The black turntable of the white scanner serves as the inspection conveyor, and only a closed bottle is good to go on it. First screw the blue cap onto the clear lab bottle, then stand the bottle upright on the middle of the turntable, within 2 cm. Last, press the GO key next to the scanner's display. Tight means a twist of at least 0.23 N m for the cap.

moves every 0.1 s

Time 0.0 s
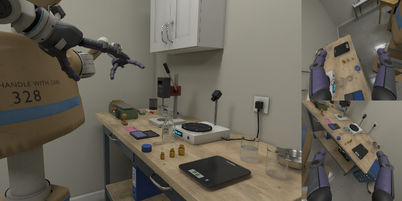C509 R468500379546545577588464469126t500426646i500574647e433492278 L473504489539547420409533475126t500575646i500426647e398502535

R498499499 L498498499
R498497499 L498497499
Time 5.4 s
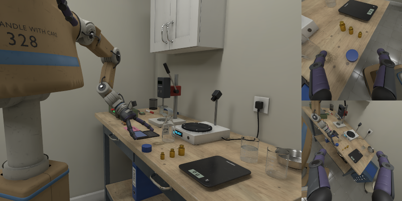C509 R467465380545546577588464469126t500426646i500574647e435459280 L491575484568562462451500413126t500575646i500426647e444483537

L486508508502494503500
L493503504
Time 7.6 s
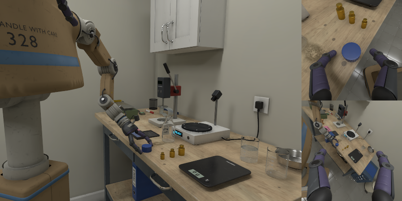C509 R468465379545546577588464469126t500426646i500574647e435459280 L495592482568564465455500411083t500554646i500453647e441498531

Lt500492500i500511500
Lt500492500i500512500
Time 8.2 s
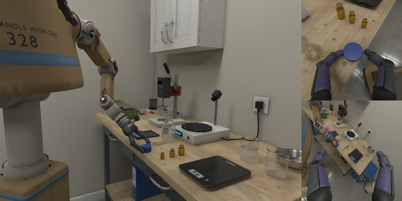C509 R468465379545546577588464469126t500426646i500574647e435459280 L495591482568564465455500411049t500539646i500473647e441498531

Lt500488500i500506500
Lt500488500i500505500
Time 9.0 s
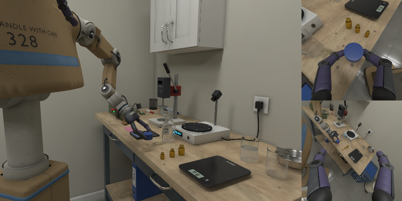C509 R468465380545545577588464469126t500426646i500574647e435459280 L497576488569565468458500409039t500533646i500477646e444485536

L511461525499496499500
L512463529500496499500
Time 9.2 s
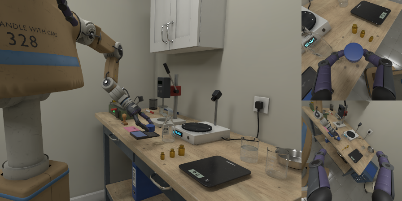C509 R468465380545545577588464469126t500426646i500574647e435459280 L500568494570564470461500408039t500533646i500477646e447476538

L513466532500495500500
L515472535500495500500
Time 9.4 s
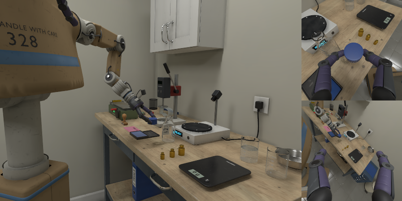C509 R468465380545545577588464469126t500426646i500574647e435459280 L503561501571565472464500407039t500533646i500477646e450466538

L514478534500496499500
L510486525500497499500
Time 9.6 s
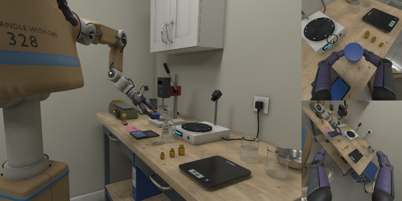C509 R468465379545545577588464469126t500426646i500574647e435459280 L506557508572564474466500406039t500533646i500477646e452460538

L505493515
L504495511
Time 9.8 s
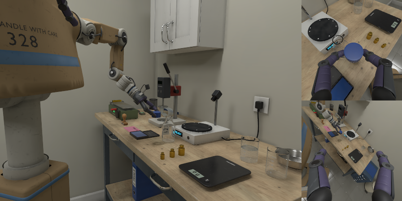C509 R468465380545546577588464469126t500426646i500574647e435459280 L507557511572564475467500406039t500533646i500477646e453458537

L504495511500498500500e493497502
L504494511501498500500e488496504
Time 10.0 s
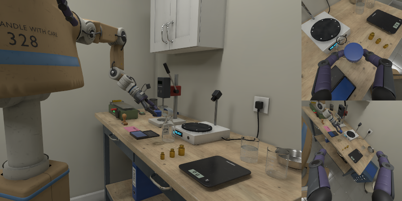C509 R468465379545546577588464469126t500426646i500574647e435459280 L509556514573564476469500405039t500533646i500477646e452457538

L504495511e484499505
L503496511500499500500e480501506
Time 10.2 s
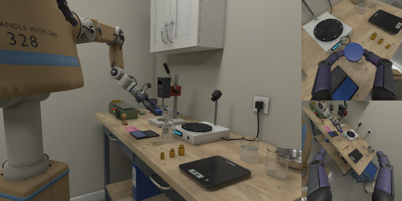C509 R468465379545546577588464469126t500426646i500574647e435459280 L510555516573564476469500405039t500533646i500477646e449456539

L504495511e479502506
L505495511500498500500e481502505
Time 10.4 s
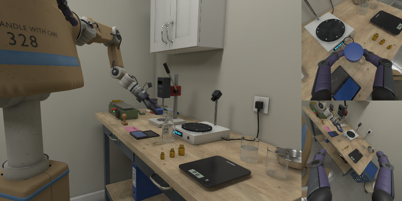C509 R468464380545545577588464469126t500426646i500574647e435459280 L511555519573564477470500405039t500533646i500477646e444457540

L503497508e488504503
hold
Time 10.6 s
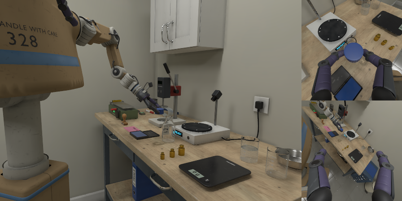C509 R468465380545546577588464469126t500426646i500574647e435459280 L511555520573564478471500404039t500533646i500477646e441457541

hold
L499497499
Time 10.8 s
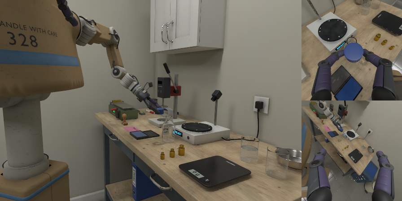C509 R468465379545546577588464469126t500426646i500574647e435459280 L511555520573564478471500404039t500533646i500477646e441457541

hold
L499498499
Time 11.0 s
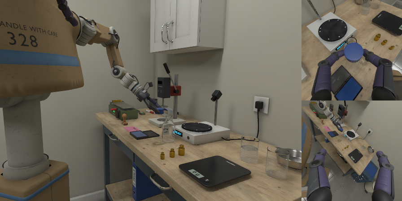C509 R468465379545546577588464469126t500426646i500574647e435459280 L511554520573564478471500404039t500533646i500477646e441457541

L504498498500506499500
L510498498500514499500
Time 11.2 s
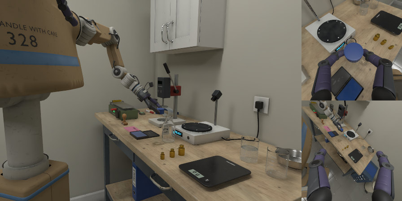C509 R467465379546545577588464469126t500426646i500574647e435459280 L513554520572564474465500406039t500533646i500477646e441457541

L513498498500518500500
L514498498500518501500
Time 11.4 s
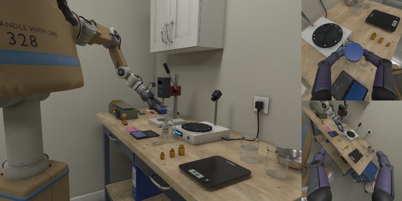C509 R468465380546546577588464469126t500426646i500574647e435459280 L516554520568564464453500412039t500533646i500477646e443458540

L513497497500518500500
L514497498500519500500
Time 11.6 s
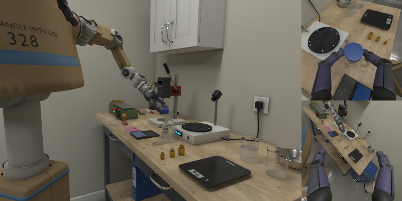C509 R468465380546546577588464469126t500426646i500574647e435459280 L519554519562564455441500419039t500533646i500477646e444460540

L514498498500519500500
L514498498500518500500
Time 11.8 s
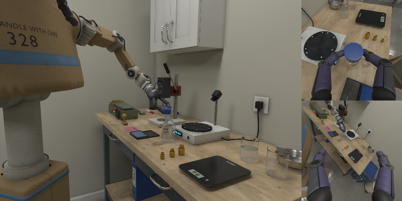C509 R468465379546546577588464469126t500426646i500574647e435459280 L522554519555564447431500428039t500533646i500477646e447463539

L511501497500515500500
L508504498500511500500
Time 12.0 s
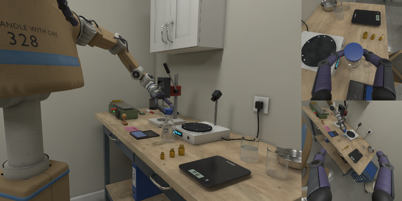C509 R468465380546546577588464469126t500426646i500574647e435459280 L524555518549564441424500435039t500533646i500477646e451466538

L504507498500506500500
L501510499501502500500
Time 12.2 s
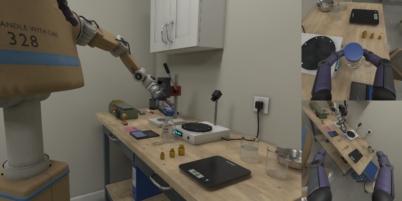C509 R468465380546546577588464469126t500426646i500574647e435459280 L525557518547564439421499438039t500533646i500477646e454470537

L499511499
L498511499
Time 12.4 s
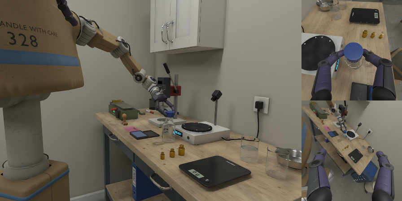C509 R467464379546545577588464469126t500426646i500574647e435459280 L526558518547564439421500439038t500532645i500477646e455471536

L497511500
hold
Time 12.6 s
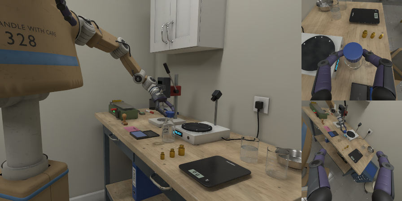C509 R467465379546545577588464469126t500426646i500574647e435459280 L526559517547563439421500439038t500531645i500476646e456473536

hold
hold
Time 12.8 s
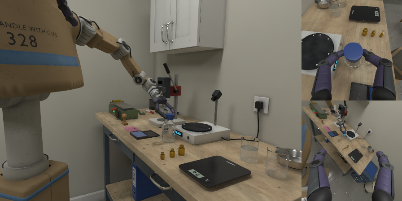C509 R468465380545546577588465469126t500426646i500574647e435459280 L526562518547564440421499438038t500532645i500476646e456474535

hold
hold
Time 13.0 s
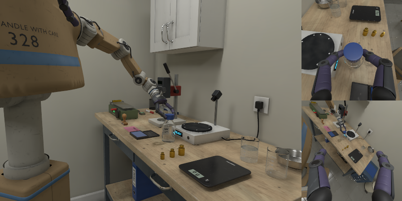C509 R468465380545546576588464469126t500426646i500574647e435459280 L525562518547564440421500438038t500532645i500476646e456474535

hold
hold
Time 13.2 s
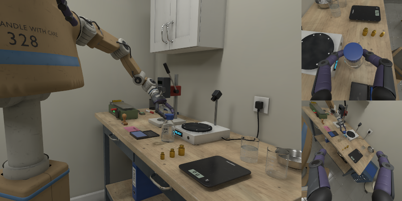C509 R467465379546545577588464469126t500426646i500574647e435459280 L525562518547564440421500438038t500532645i500476646e456473535

hold
L500498500498500498500t500480494i500530487
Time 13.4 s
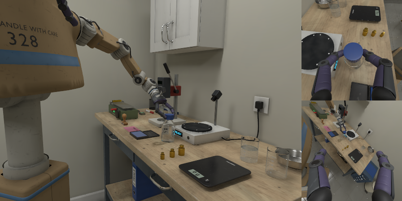C509 R468465379545546577588464469126t500426646i500574647e435459280 L525561518548564440421500438038t500532645i500476646e456474535

L500498499496501496500t500494499i500510498
L498499497494501495500t500501500i500499500
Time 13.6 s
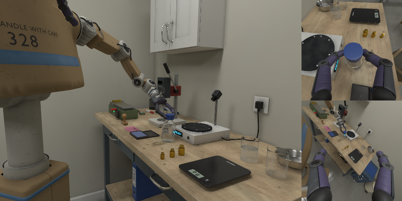C509 R468465380545546577588464469126t500426646i500574647e435459280 L526561518549560437421500439040t500533645i500476647e456476535

L498499498492500495500t500503500i500497500
L497500500492499494500t500505500i500494500
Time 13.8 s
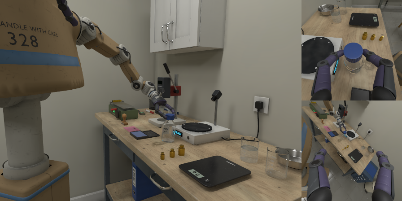C509 R468465379545546577588464469126t500426646i500574647e435459280 L526562517551555434421500439044t500535645i500474647e455481534

L495505501493494493500t500519500i500477499
L495510498494488492500t500526499i500472499
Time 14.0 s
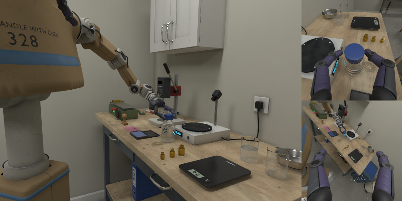C509 R468465379545546577588464469126t500426646i500574647e435459280 L525563518557549434424501435064t500545646i500463647e452487533

L496513497494484492500t500521500i500478500
L496514497494483491500t500504500i500490499e477525496
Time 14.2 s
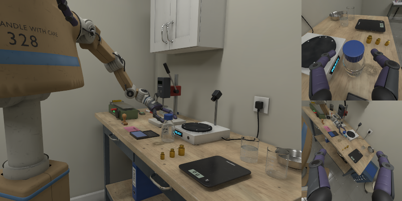C509 R468465380545546577588464469126t500426646i500574647e435459280 L525566517567542440433502426094t500559645i500449647e448491533

L496515497494483491500t500495501i500498500e475528493
L495515498495483491500e476530489
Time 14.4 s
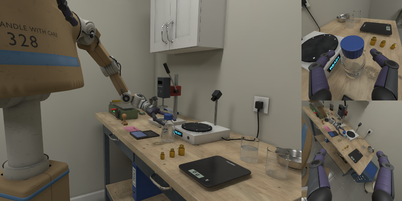C509 R468465379545546577588464469126t500426646i500574647e435459280 L525570517577536447442502418090t500554646i500448646e443497531

L496514497494483491500e476532485
L497514496494483491500t500495500i500504500e477533480
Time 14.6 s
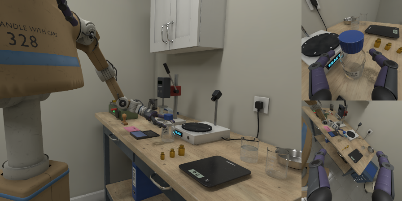C509 R468465379545546577588464469126t500426646i500574647e435459280 L524573517585528455453502412088t500553646i500448647e438503529

L496515496494483491500i500505500e479535475
L496514497495483492500t500493500i500508500e483533471
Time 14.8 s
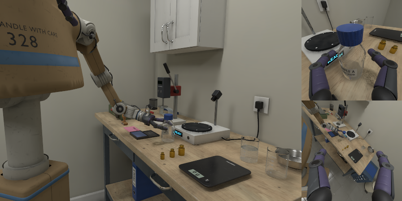C509 R468465379545546577588464469126t500426646i500574647e435459280 L524576517591521465464501407081t500549646i500451647e433511523

L497510498497489495500t500491500i500512500e490523478
L499504498t500492500i500512500e496511489
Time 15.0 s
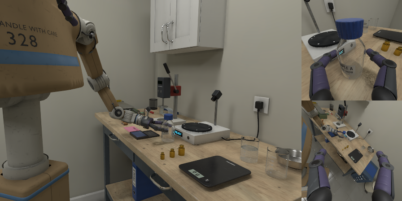C509 R468465379545545577588464469126t500426646i500574647e435459280 L523578517594518471470500405070t500544646i500458647e431516518

L500501498499499499500t500493500i500512500e500503496
L499499499t500495500i500499500
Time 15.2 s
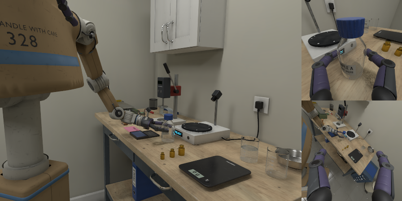C509 R468465380545546577588464469126t500426646i500574647e435459280 L524578517594517471471500404065t500541646i500460647e431517517

L498499499500500500500i500515498
L498498499t500485497i500531492
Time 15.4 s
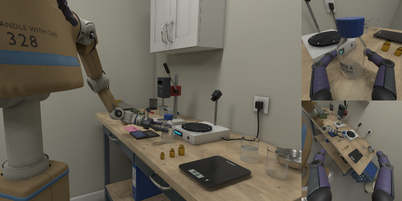C509 R468465379545546577588464469126t500426646i500574647e435459280 L524578517594517471471500404064t500541646i500460647e431517517

L499490499t500474494i500546484
L499479498t500473493
